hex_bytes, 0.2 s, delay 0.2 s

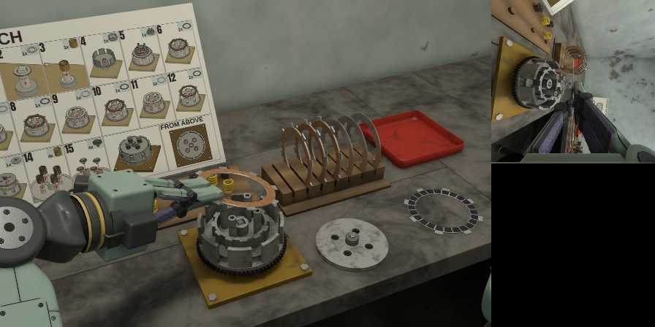R -66 393 500, 71 29 64, 21 -96 20, 1. Base. Camera 538, -1 57 82, 100 3 0

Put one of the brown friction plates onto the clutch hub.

7FC7F680D800800800FFF800800800
